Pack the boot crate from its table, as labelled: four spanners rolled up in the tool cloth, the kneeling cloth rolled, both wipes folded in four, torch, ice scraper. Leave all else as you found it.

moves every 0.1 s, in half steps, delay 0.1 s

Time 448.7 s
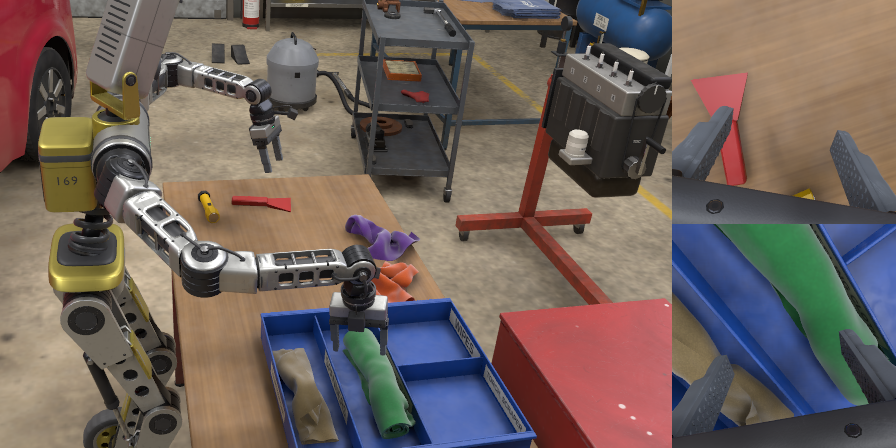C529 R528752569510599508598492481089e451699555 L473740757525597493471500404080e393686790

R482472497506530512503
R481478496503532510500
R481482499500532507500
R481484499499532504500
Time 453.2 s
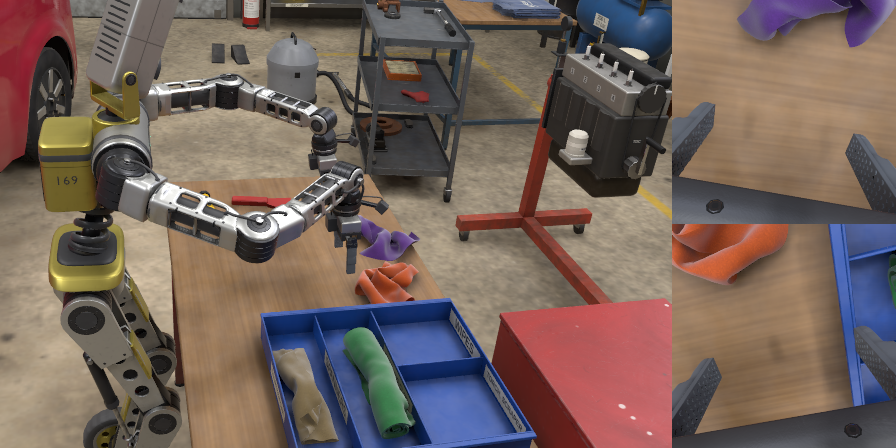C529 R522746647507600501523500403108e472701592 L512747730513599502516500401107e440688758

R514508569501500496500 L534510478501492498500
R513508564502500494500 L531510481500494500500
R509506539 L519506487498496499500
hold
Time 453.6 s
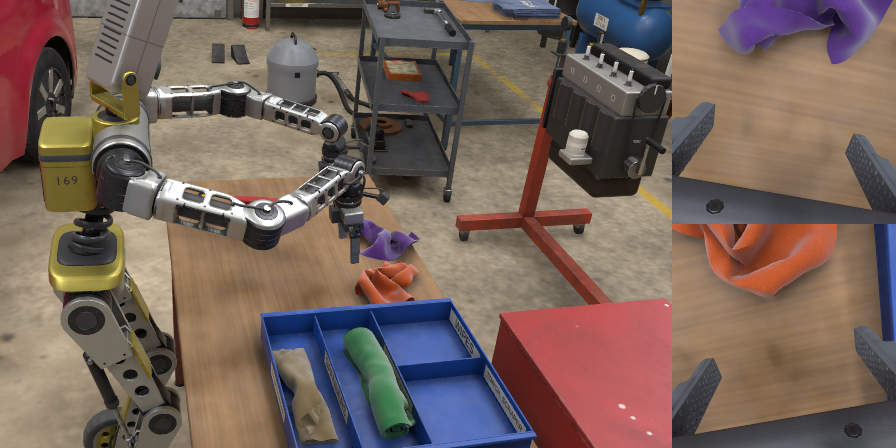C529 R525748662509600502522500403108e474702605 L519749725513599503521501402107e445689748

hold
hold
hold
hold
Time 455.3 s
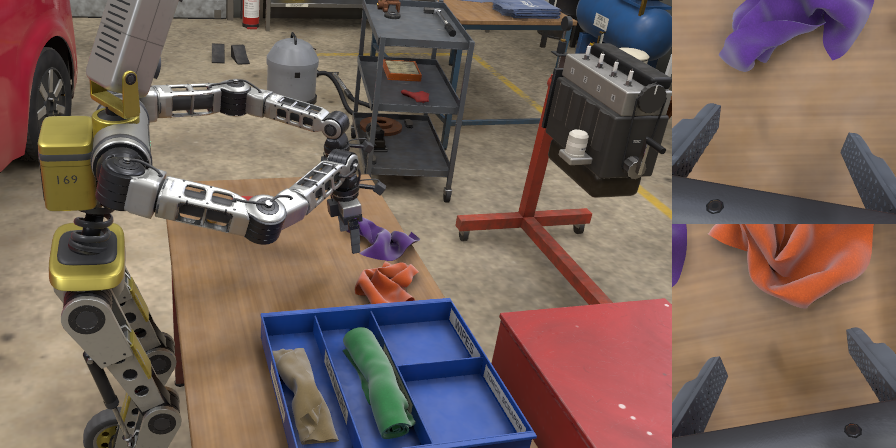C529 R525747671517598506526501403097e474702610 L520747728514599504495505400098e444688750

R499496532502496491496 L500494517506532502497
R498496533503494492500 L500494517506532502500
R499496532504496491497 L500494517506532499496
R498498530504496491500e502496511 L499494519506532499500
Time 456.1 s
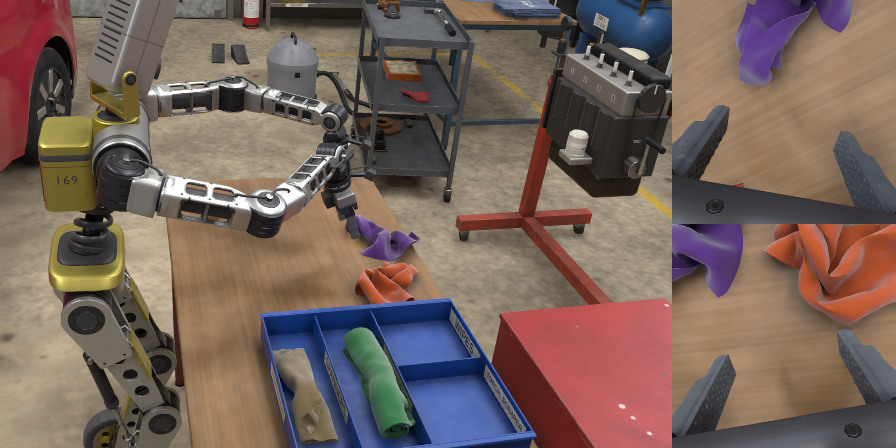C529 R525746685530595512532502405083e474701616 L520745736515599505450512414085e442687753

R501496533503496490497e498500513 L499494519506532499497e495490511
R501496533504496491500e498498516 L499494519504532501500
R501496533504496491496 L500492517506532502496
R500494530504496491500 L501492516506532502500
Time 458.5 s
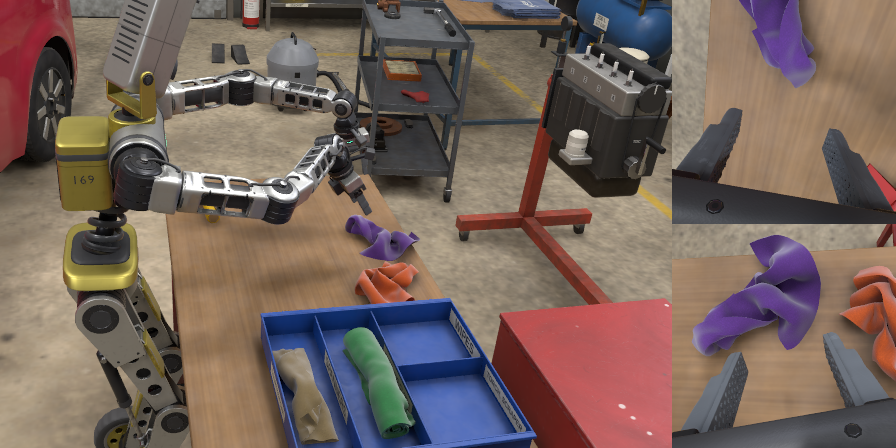C529 R534743710547585523542501409062e479701631 L528740750518598505404519478066e447684761

hold
hold
hold
hold
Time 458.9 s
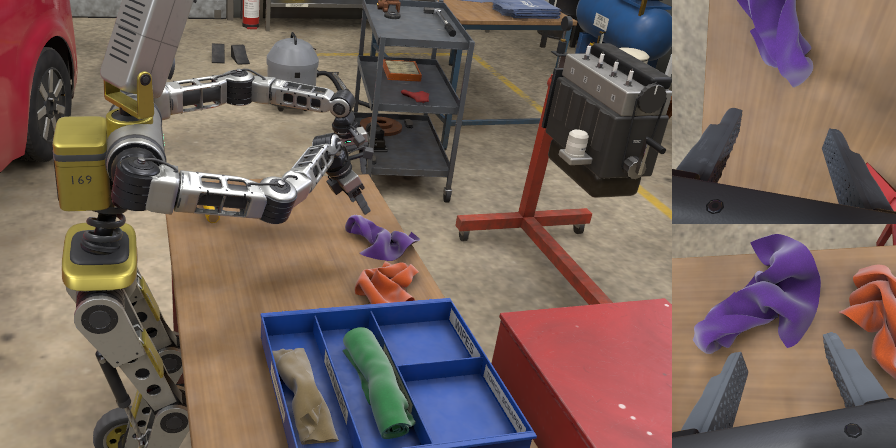C529 R533743710548585523542501409062e479701631 L527740749519598505404519478066e446684761

hold
hold
R500506500 L500506500
R500518500e500518500 L500518500e500518500
R500534500e500536500 L500534500e500534500
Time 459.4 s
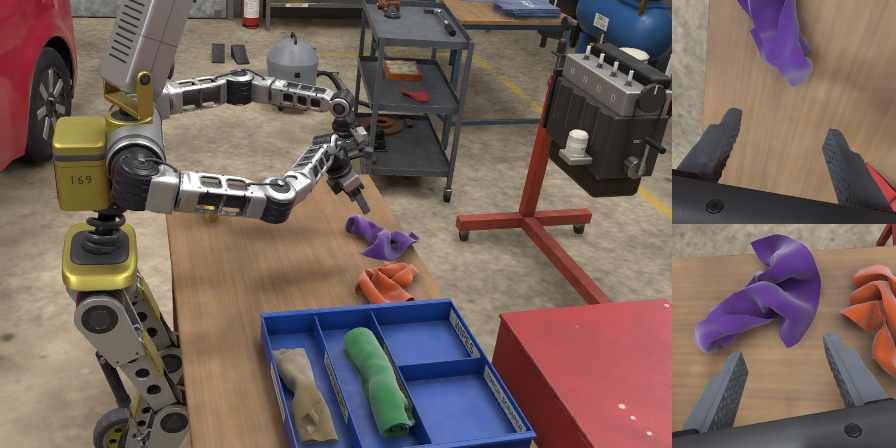C529 R533743710548585523542501409062e479701631 L527740749519598505404519478066e446685761

R500548500e500546500 L500548500e500546500
R500552500e500546500 L500552500e500548500
R500550500e500546500 L500550500e500548500
R500546500e500546500 L500546500e500546500
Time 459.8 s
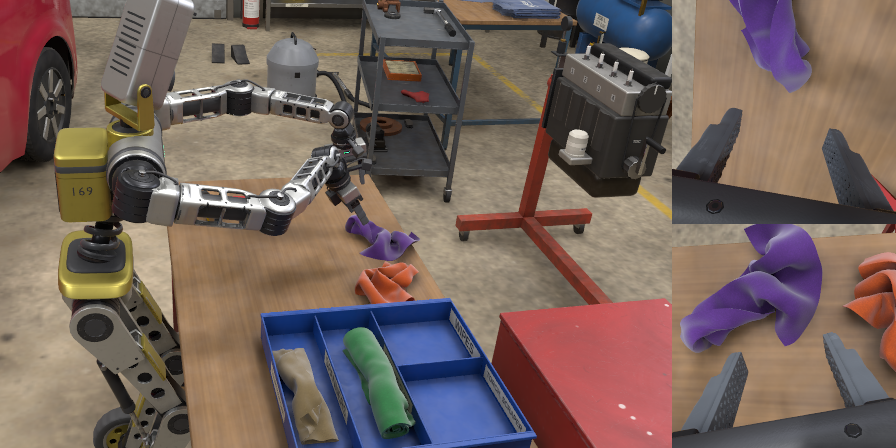C529 R533752710548585523542501409062e479710631 L527749749519598505404519478066e446693761

R500542500e500544500 L500542500e500544500
R500542500e500544500 L500542500e500542500
R500544500e500544500 L500544500e500544500
R500538500e500542500 L500540500e500542500
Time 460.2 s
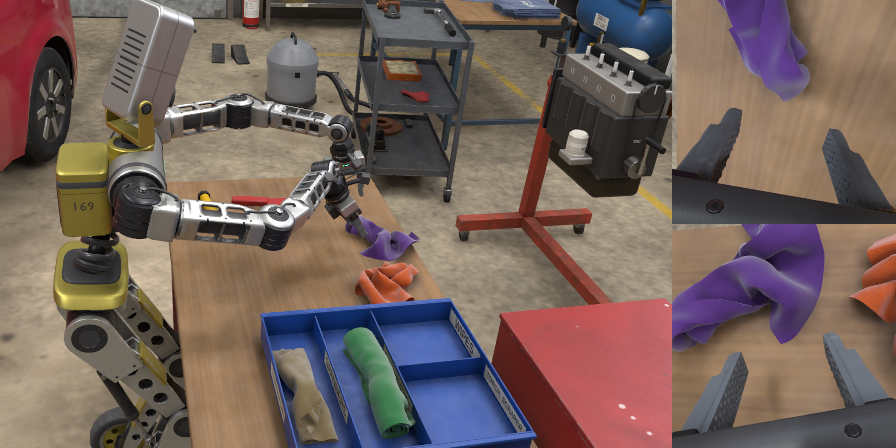C529 R533762709548585523542501409062e479720631 L527759749519598505404519478066e446703761

R500524500e502532501 L500526500e500532500
hold
L500500500
R500500500
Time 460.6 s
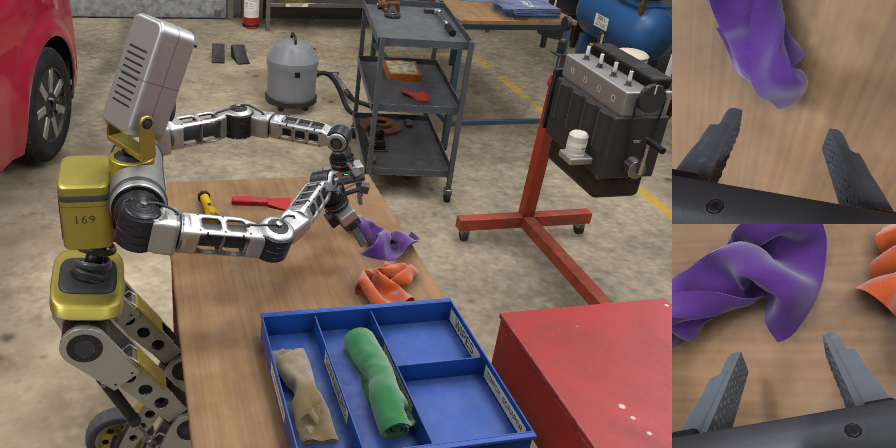C529 R533768710548585523542501409062e479726631 L527765749518598505404519478066e446710761

hold
hold
R506512502501506498503 L501512506500500500493
R512522507501512496500 L500524510500500500486
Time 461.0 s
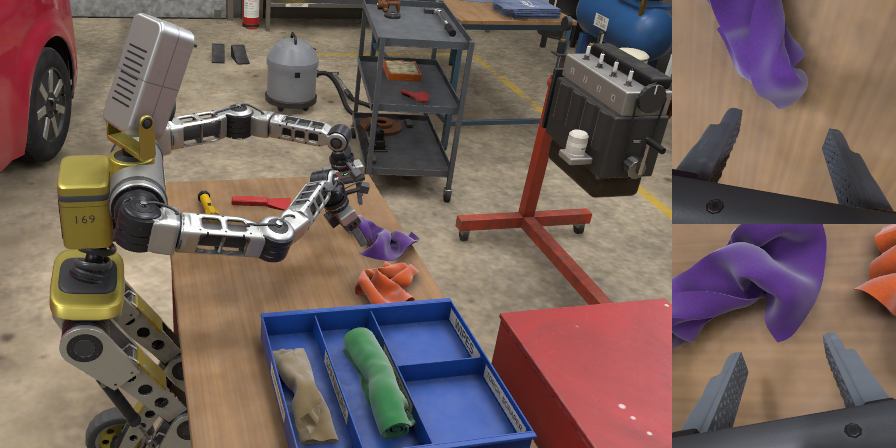C529 R533768710548585523542501409062e479726631 L527765749519598505404519478066e446709761

R514526508502514494495 L499530514
R515522506502514494500 L499530514500500500497
R516524505501510496500 L501528508
R517526507501508496500 L503530502
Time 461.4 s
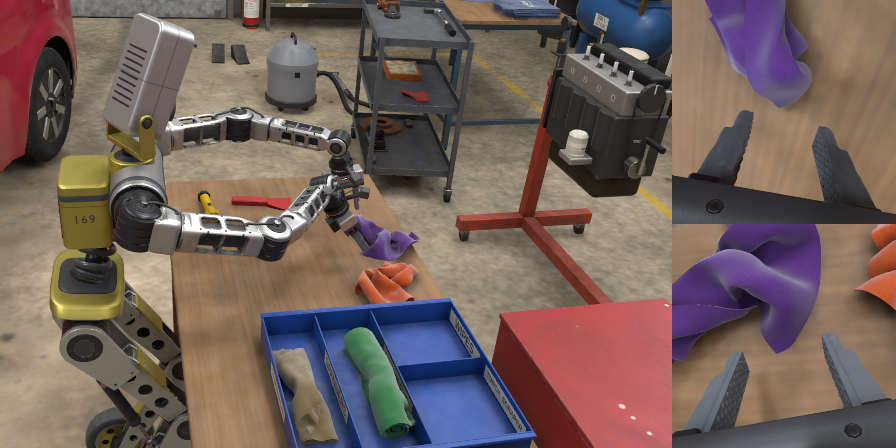C529 R536772711553583519534500406060e477728635 L527770752519598505404519478049e446712761

R515526506 L506530499
R514524505 L507530498500500500497
R516522505 L506530499
R516520505 L506530499
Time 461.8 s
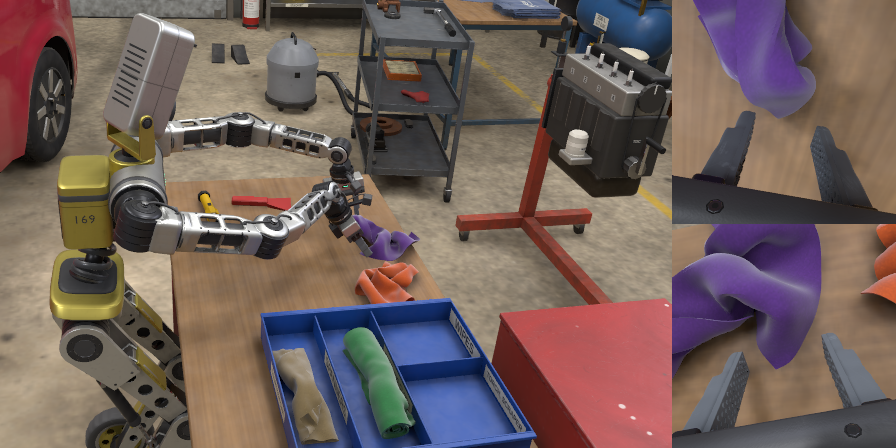C529 R540778712555582517530500405060e475729639 L528776752519598505404519478046e447716759

R509512504 L504518501
hold
hold
hold
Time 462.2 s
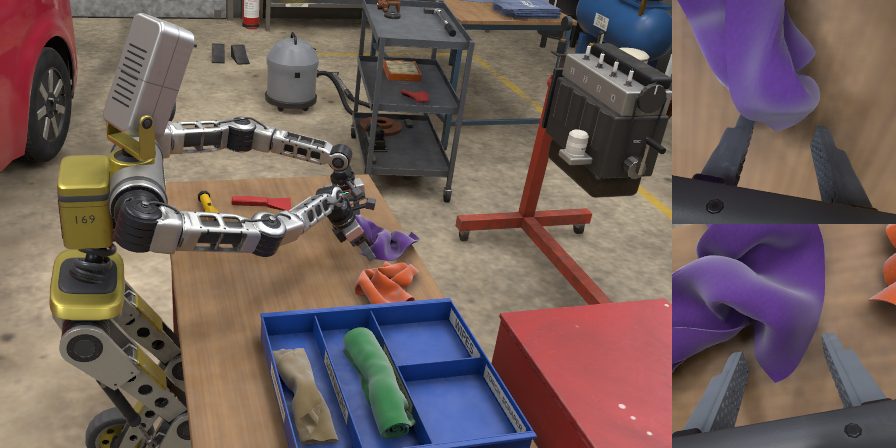C529 R542780713555582517530500405060e473730642 L529781752519598505404519478046e448718758

R501502498 L500500500
L499502502
R502504501
L500504503
R502504501 L502504501
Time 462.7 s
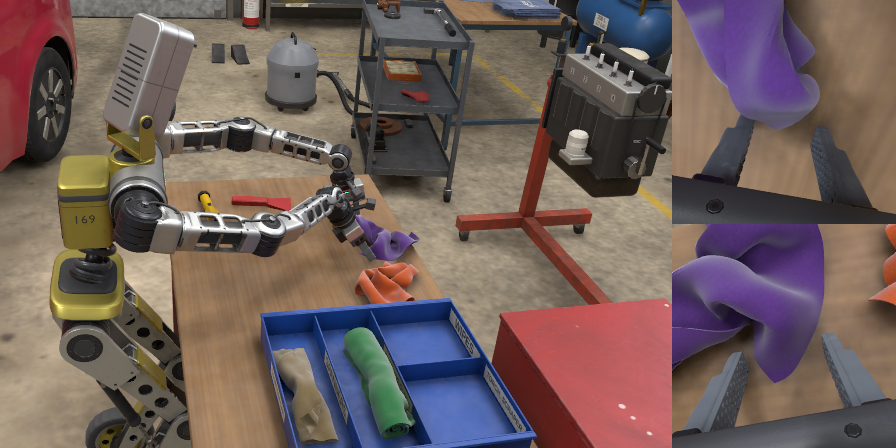C529 R542781713555582517530500405060e473730643 L529781752519598505404519478046e447718758

L500506500
R502504501500500500490 L502506501500500500492
hold
hold
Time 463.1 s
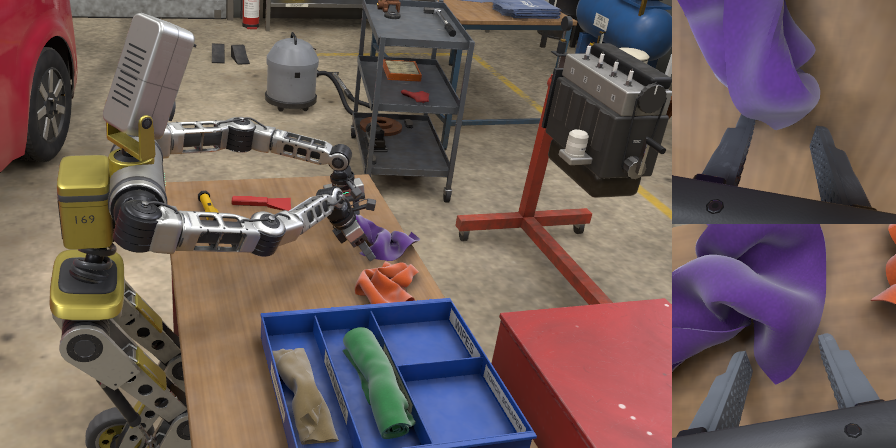C529 R542781713555582518530500405050e473730643 L529781753518598505404519478039e448718757

R503504500 L500504500
R503504500500500500490 L500504500500500500492
hold
R503504500500500500490 L502502501500500500491
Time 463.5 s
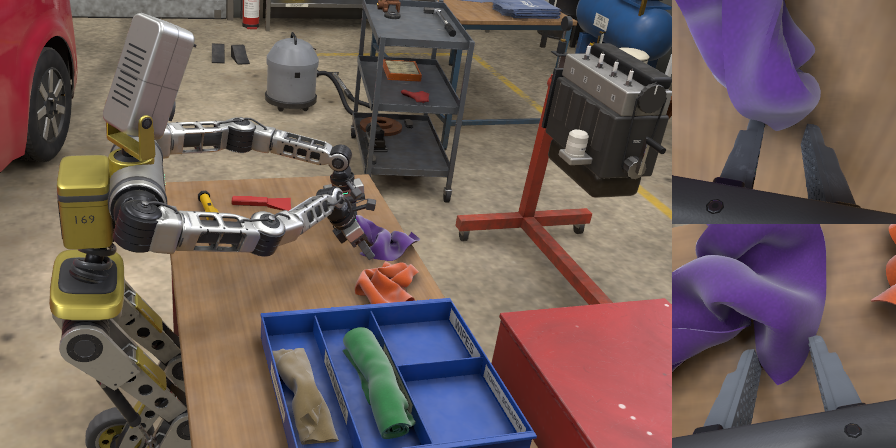C529 R542781713555582518531500405040e473730643 L529781752518598504404519478031e448718758

hold
R500502500500500500497
R500502500500500500490 L503502500
R502504501 L503504500500500500490
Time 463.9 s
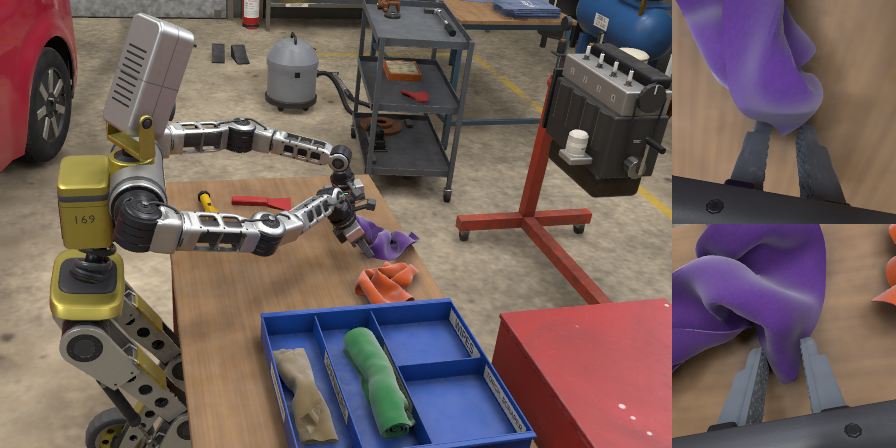C529 R542781713555582518531500405021e473730643 L529781753518598504404519478022e448718757

R503504500500500500497 L500504500500500500490
R503504500500500500490 L500502500
hold
R501504498500502500508 L502504501
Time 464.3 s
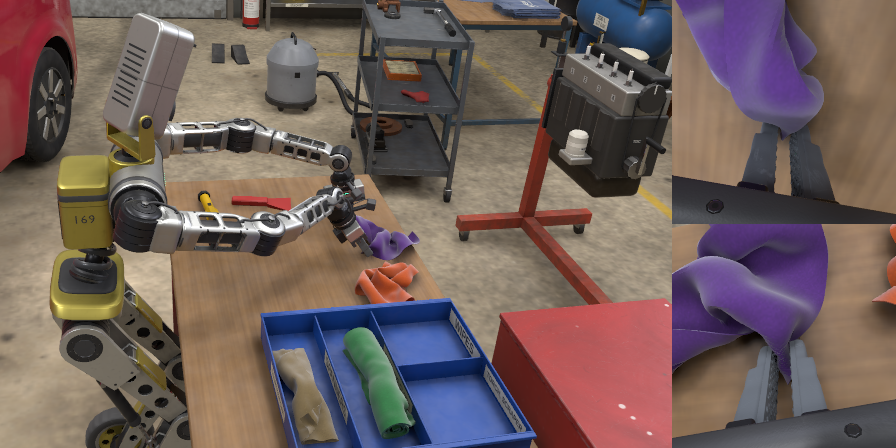C529 R542781713555582518531500405012e473730643 L529782753518598504404519478012e448718757

hold
L500506500500500500505
hold
L500506500500500500496
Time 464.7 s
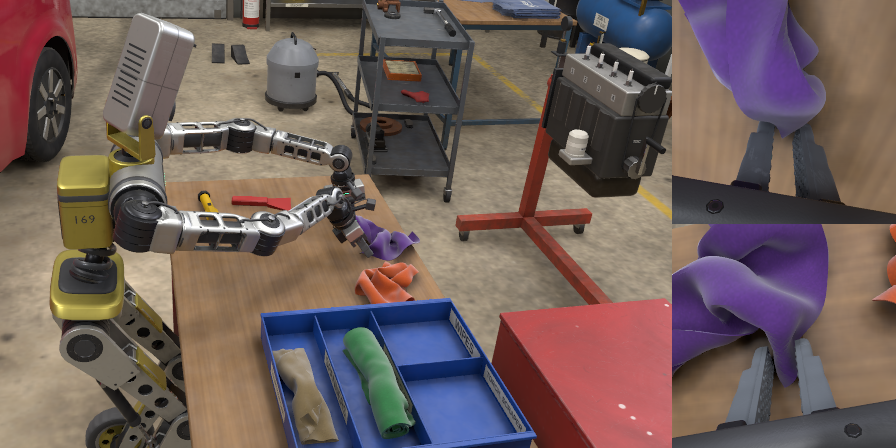C529 R542781713555582518530500405020e473730643 L529782753519598504404519478017e448718757

hold
R504504498499500502500
hold
R504504498500500500490 L500504500500500500494
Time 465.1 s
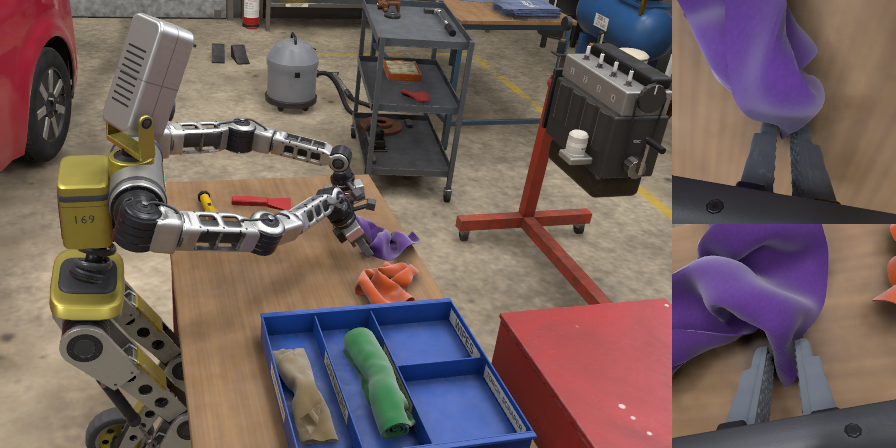C529 R542781713555582518530500405020e473730644 L529782753519598504404519478013e448719757

hold
L500504500500500500505
hold
R500504500500500500495 L500506500500500500495
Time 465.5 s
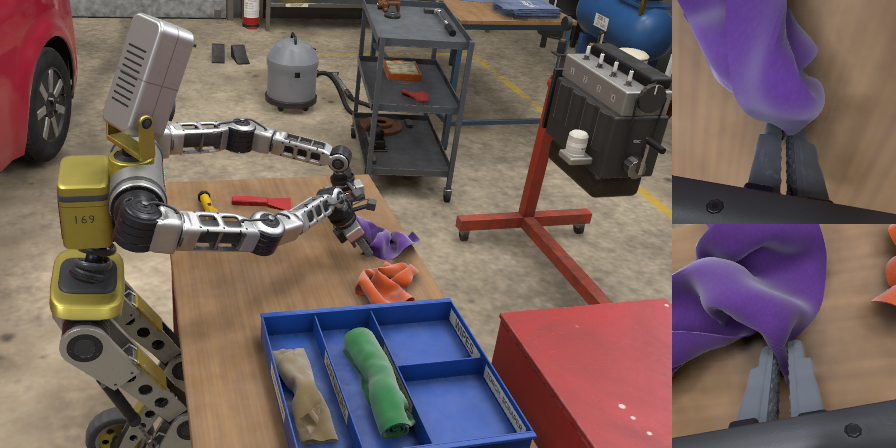C529 R542781713555582518530500405009e473730643 L529782753519598504404519478006e448719757

R500504500500500500495
hold
R502506501
hold
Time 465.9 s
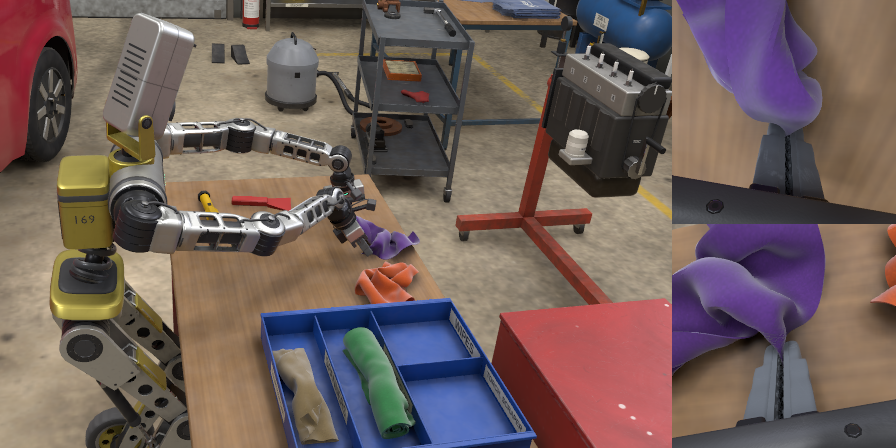C529 R542781713555582518530500405003e473730643 L529782752519598504404519478002e448719757

R500504500
hold
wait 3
R502506501
hold
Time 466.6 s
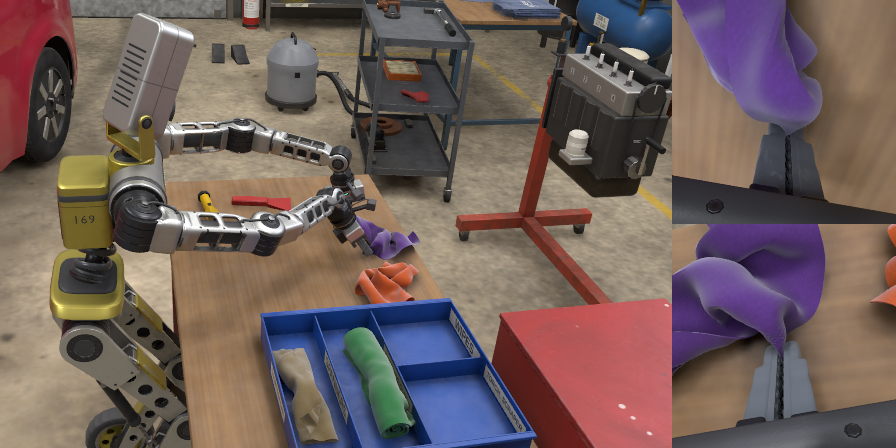C529 R542781713555582518530500405003e473730643 L529782752519598504404519478002e448719757

R500504500
hold
hold
hold
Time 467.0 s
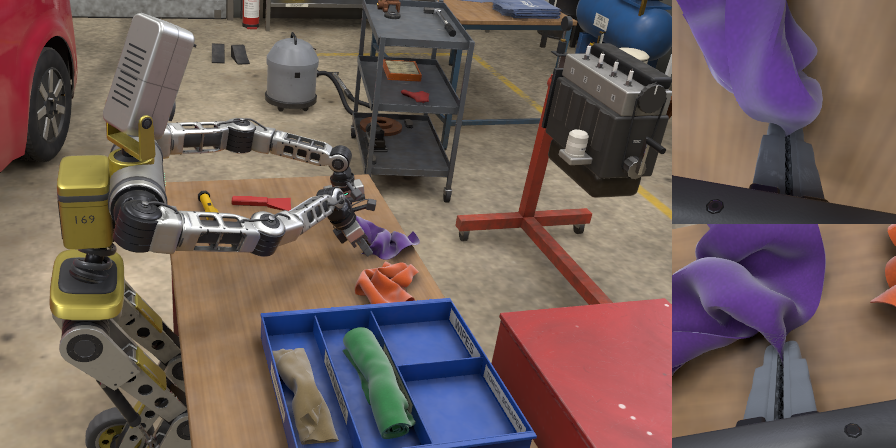C529 R542781713555582518530500405003e473730643 L529782752519598504404519478002e448719757

hold
R502506501
hold
R500504500
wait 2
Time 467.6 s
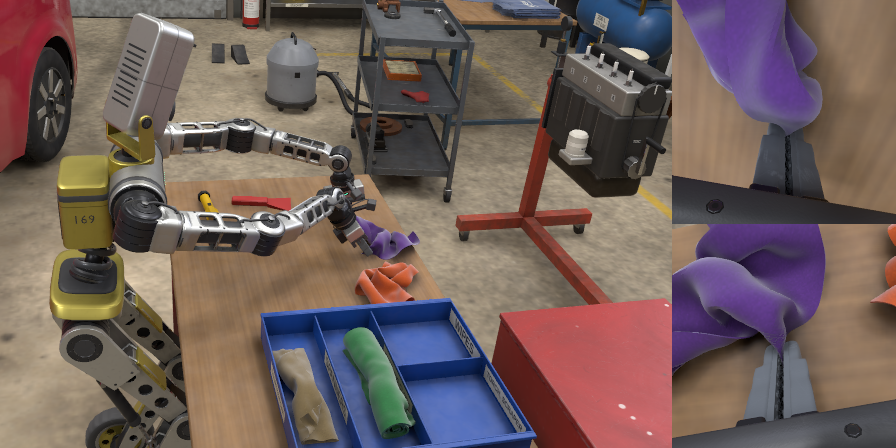C529 R542781713555582518530500405003e473730643 L529782752519598504404519478002e448719757

hold
hold
R502506501
hold
R500504500
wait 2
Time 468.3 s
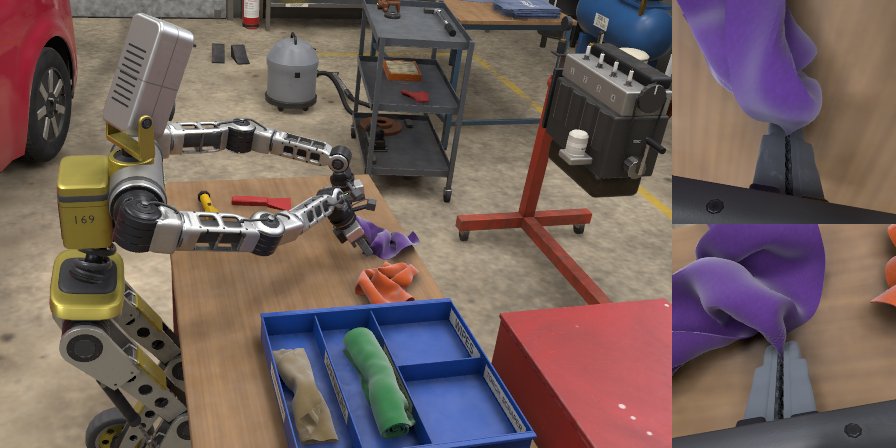C529 R542781713555582518530500405003e473730643 L529782752519598504404519478002e448719757

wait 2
R502506501
hold
R500504500
hold
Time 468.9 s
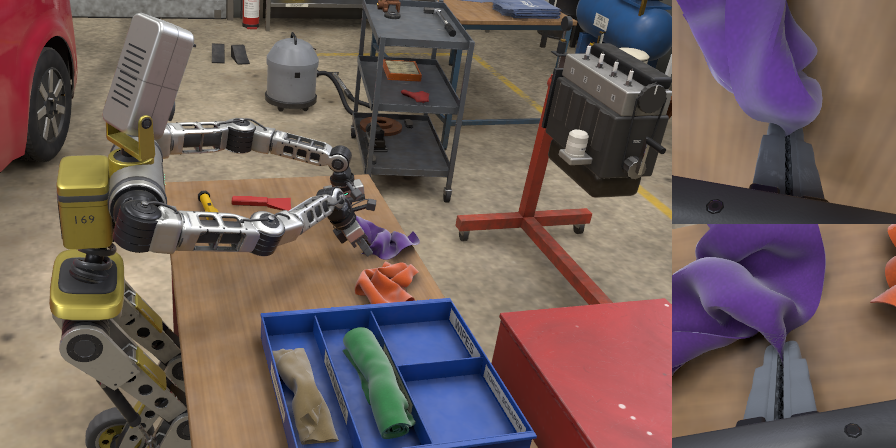C529 R542781713555582518530500405003e473730643 L529782752519598504404520478002e448719757

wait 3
R502506501
hold
R500504500
hold
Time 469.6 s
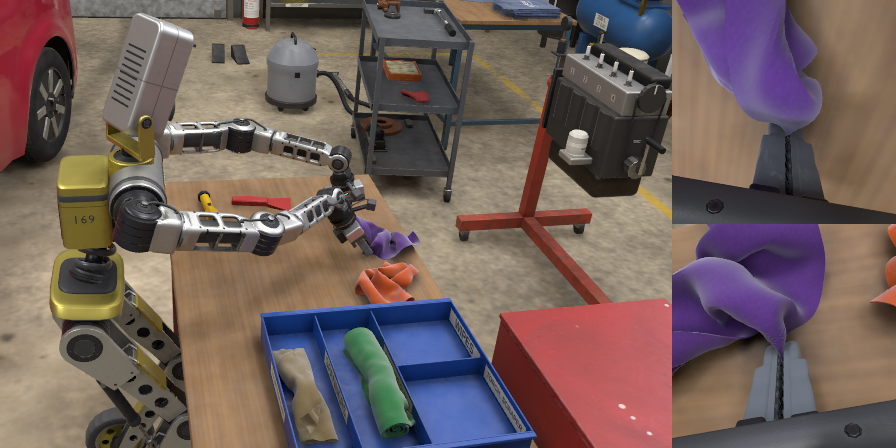C529 R542781713555582518530500405003e473730643 L529782752519598504404520478002e448719757

hold
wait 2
R502506501
hold
R500504500
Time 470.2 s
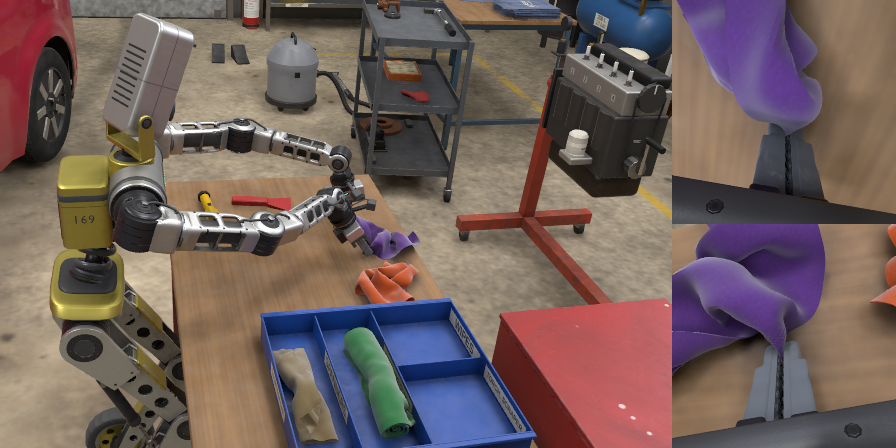C529 R542781713555582518530500405003e473730643 L529782752519598504404520478002e448719757

hold
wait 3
R502506501
hold
R500504500
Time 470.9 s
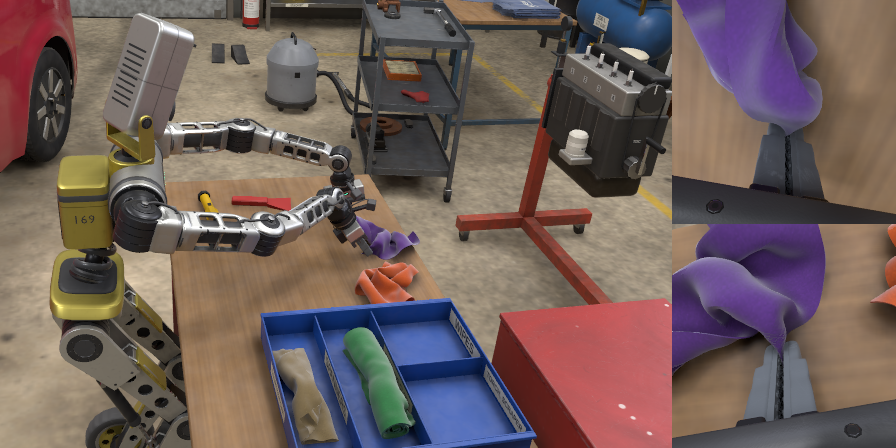C529 R542781713555582518530500405003e473730643 L529782752519598504404520478002e448719757

hold
hold
R497488498499498502500 L497488500500498500500
R494472495498496503500 L494472498500494500500
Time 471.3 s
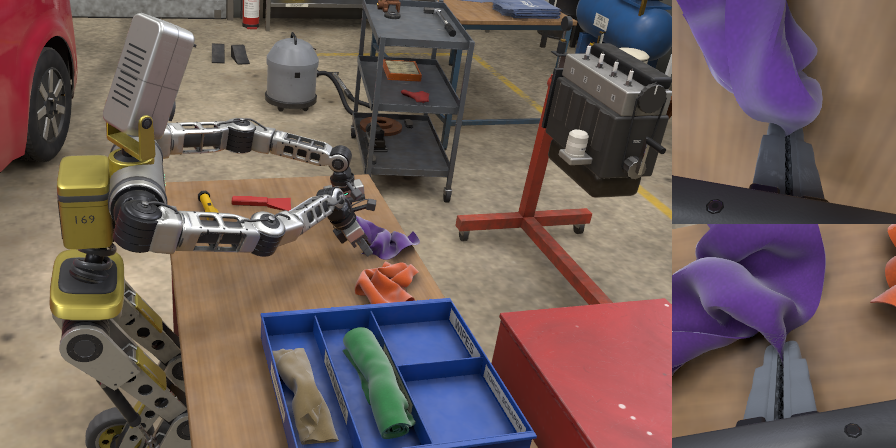C529 R542781713555582518530500405003e473730643 L529782752519598504404519478002e448719757

R492458494499496502500 L494460495500494497500
R489460495499496502500 L495460494500494497500
R489462492498496503500 L492462497498494499500
R485462489498494503500 L489460495498492499500
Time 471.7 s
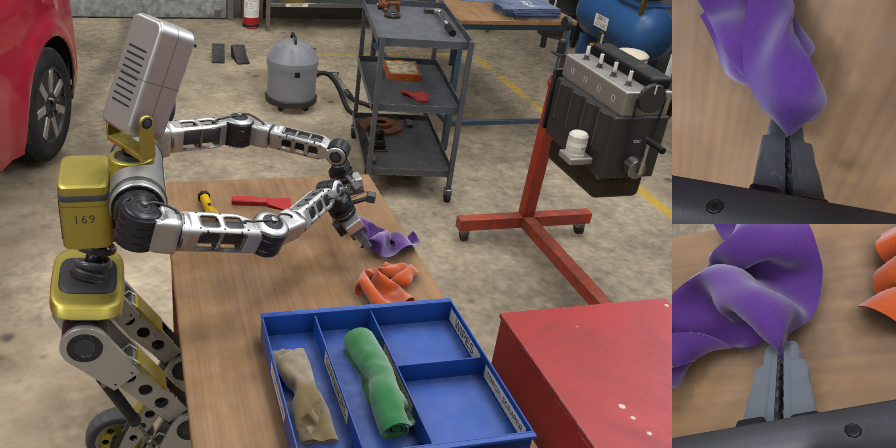C529 R541774711553583518533499406003e475728639 L528775752520598505406521474002e446715761

R485462487496494502500 L488462493497490498500
R483464485493492502500 L487462491498488496500
R484466488493492502500 L484464491498486496500
R485466487493492502500 L484466491498486496500
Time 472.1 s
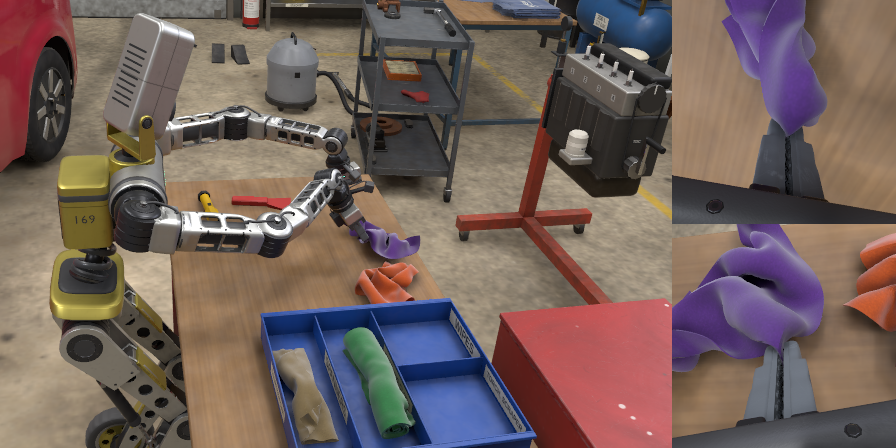C529 R537766709551584518537497407003e478725635 L525767750521598505408522467002e443712764

R482466487492494504500 L486466492497488498500
R481466486490494503500 L486464492497488498500
R482466487492492501500 L484464491497486498500e486478512
R482466487493492502500e508476486 L484464491496486495500e484474515
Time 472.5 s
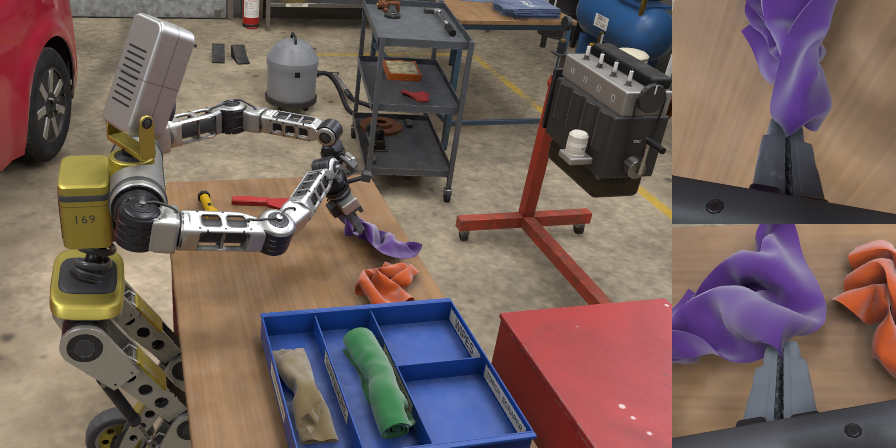C529 R534759706548586516542493410003e479722632 L522759749523597505412523458002e440709768

R482464487493492502500 L486464492498488496500e486482512
R483462485493494502500 L486462495497488498500
R483466485492494504500 L488464493497486498500
R483466485492492504500 L486464492498486496500
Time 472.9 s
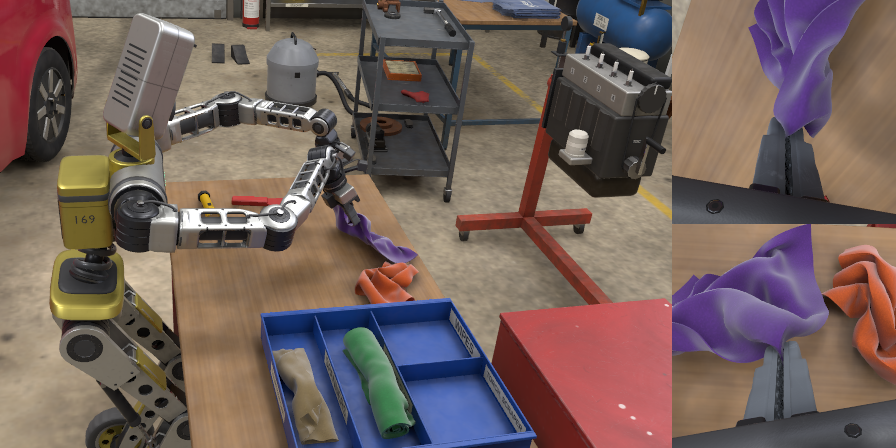C529 R530751703546588514547489413003e481717629 L519751747526597506417525450002e438704770

R483466485493492502500 L485464494498486496500
R483466485493492502500 L485464494497488498500
R483466485493492502500 L484464491497488498500
R483466483493494502500 L484464491498486496500
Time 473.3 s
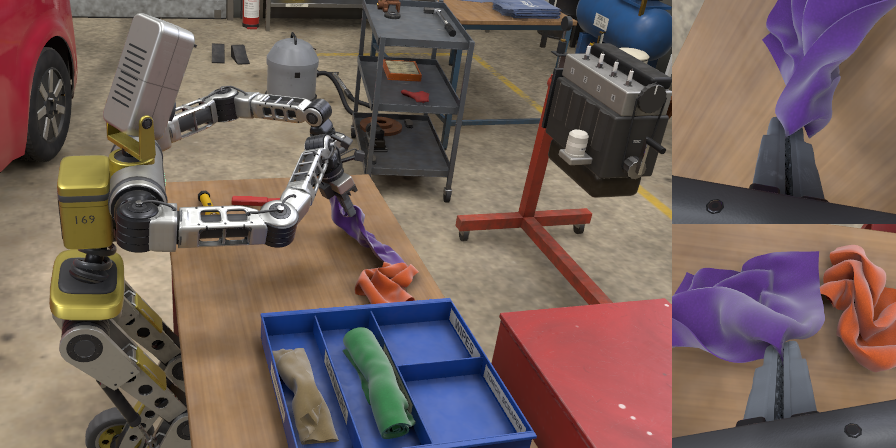C529 R526744700543589512552486416003e481713627 L516744746528596506423526441002e436702772

R483464483492494501500 L486464492498486496500
R486466485493494502500 L488468493497488498500
R492480491496496502500 L491480496497492498500
L497494498
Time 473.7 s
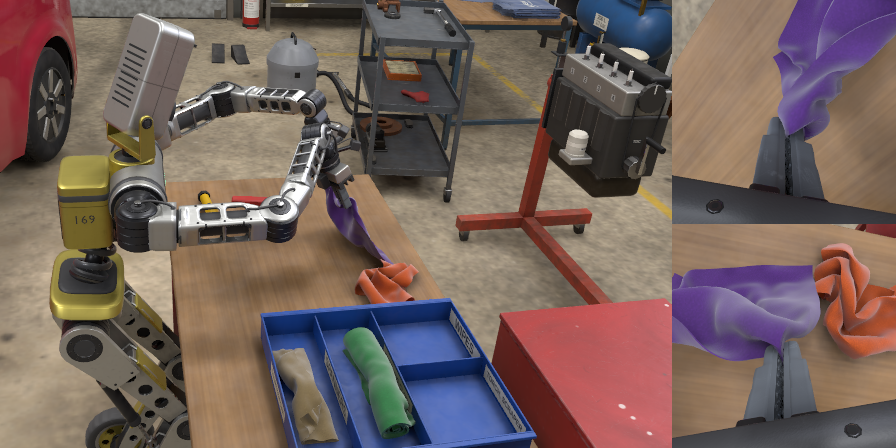C529 R523736697542590510557483419003e482709626 L513736744529595507430527434002e434699773

hold
hold
hold
hold
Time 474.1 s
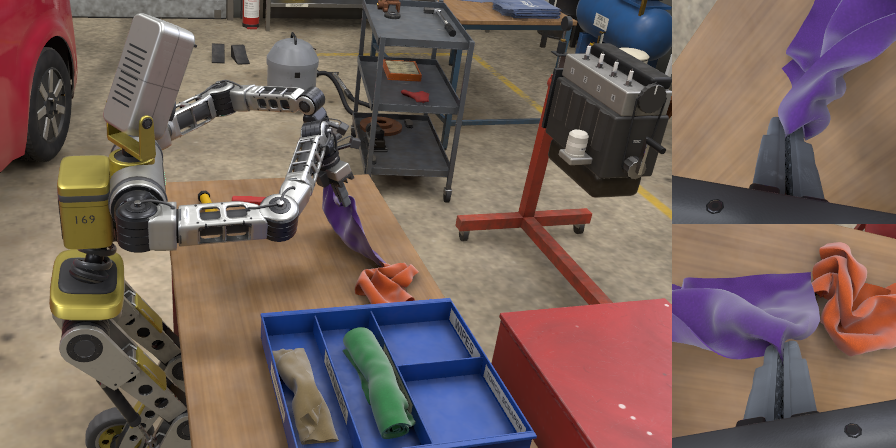C529 R522735696541591509557482420003e482709626 L512735744530595507431527433002e434698773

hold
L498500499
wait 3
R500496500 L500496500e501490498
R500484500e500482500 L500486500e498478499
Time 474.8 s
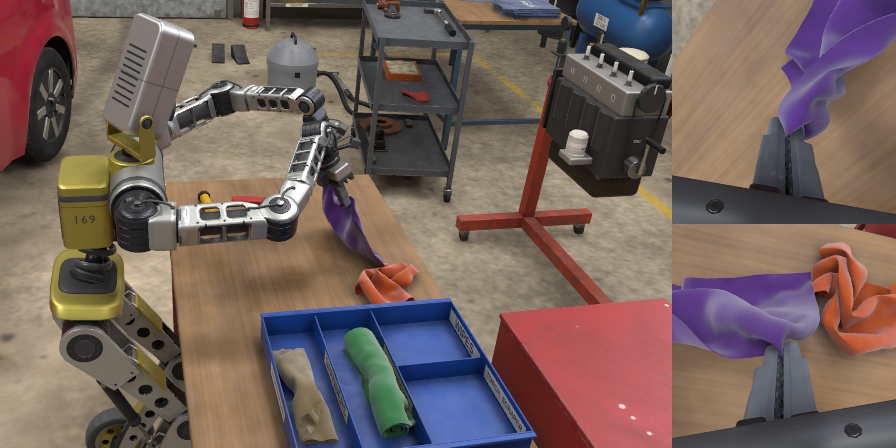C529 R522735696541591509557482420003e482709626 L512735744530595507431526433002e434698773

R500468500e500468500 L500470500e500468500
R500456500e500456500 L500454500e500458500
R500446500e499450502 L500446500e501452498
R500454500e499456502 L500454500e501456498
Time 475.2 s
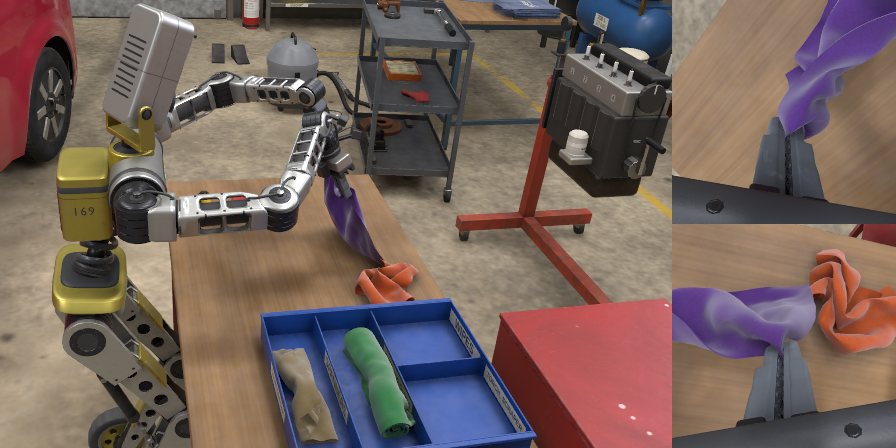C529 R523728696541591509557482420003e482703626 L512728744530595507431527433002e433692773

R498460499e500462500 L500462500e500462500
R500464500e500462500 L500464500e500462500
R500464500e500462500 L500462500e500464500
R500464500e500464500 L500462500e500464500
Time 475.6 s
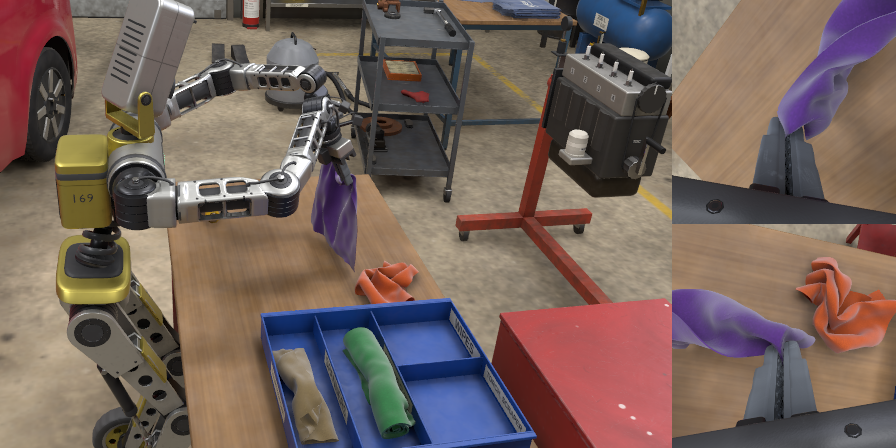C529 R523719696541591509557482420003e482694626 L512719744530595507431527433002e433683773

R500462500e500464500 L500464500e500464500
R500464500e500464500 L500466500e500464500
R500472500e500468500 L500474500e499468502
Re501480498 L500486500e500478503
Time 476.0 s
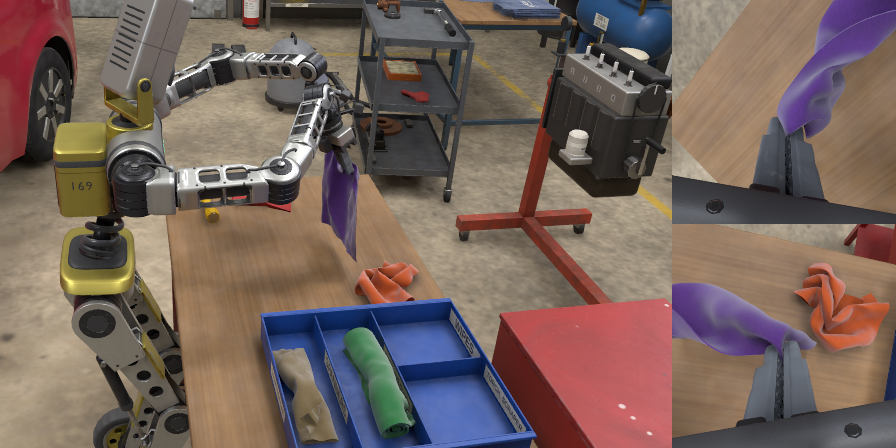C529 R522711696541591509557482420003e482686626 L512711744530595507431527433002e433675773

hold
hold
hold
hold
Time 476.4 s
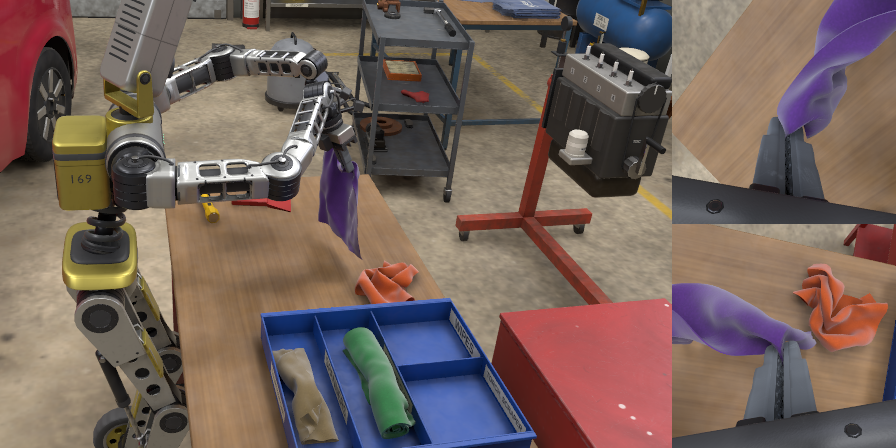C529 R522711696541591509557482420003e482684625 L512711744530595507431526433002e433673773

R489492492497496500500 L488492493500498497500
R476488485496492499500 L477488488500496497500
R470486480496492499500 L468486486500494497500
R470488480497492500500 L468488486497494498500
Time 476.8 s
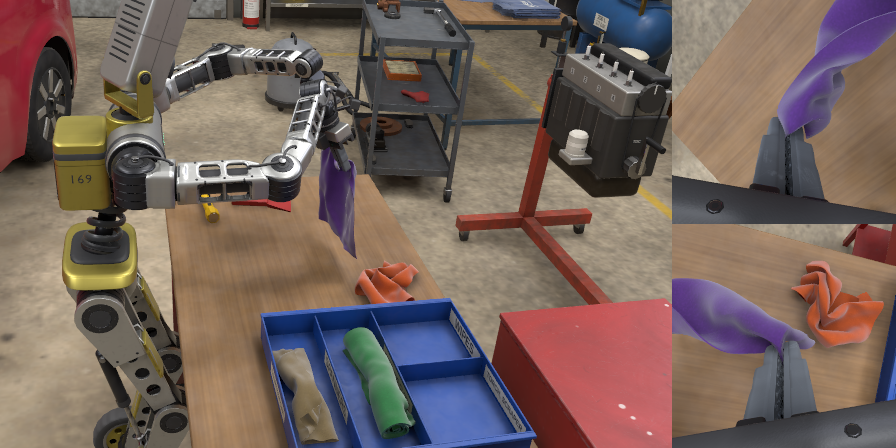C529 R519709694541591509560480422003e482683624 L509709742531595507433527431002e432672775

R473488480497494500500 L471488486497494498500
R473488480497494500500 L471488486500494497500
R471488479496492499500e502486477 L471488486500494497500
R471488479497492498500e501474471 L471488486498494496500e484492508
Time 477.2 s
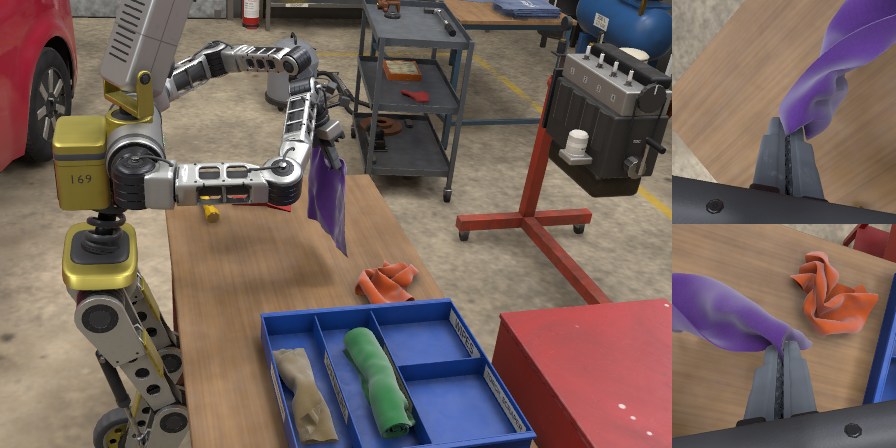C529 R513707690541591509564479426003e483683619 L502706739533594508436528428002e429672777

R470490480496492499500e500468473 L471488486
R470490480497492500500e499466474 L469488485498494499500
R471490481497494500500e497466473 L469490485497494498500
R474488478497494500500e496466472 L472490484498494496500
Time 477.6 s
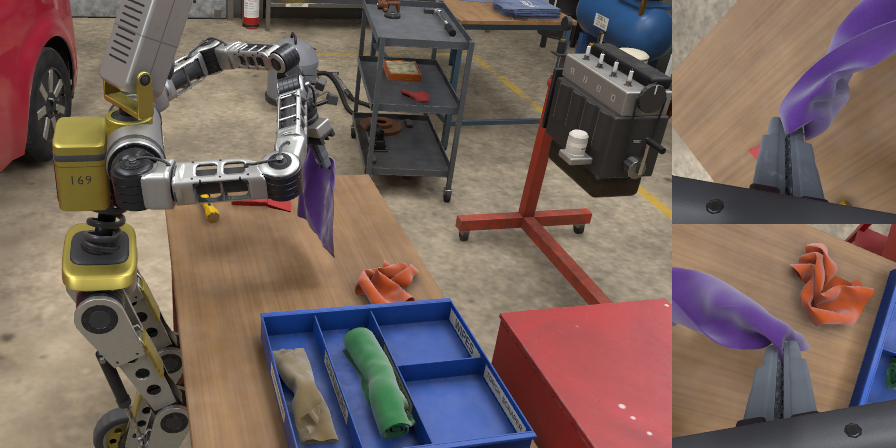C529 R507704686541591509567477430003e483677613 L496704736534594508440529425002e425670779

R473486480496492499500e497476478 L471490486498494496500
R471486481496492499500e497484483 L469490485500494497500
R471488481497492500500e496480482 L471490486500496497500
R471488481497494500500e494474478 L471488486498496499500
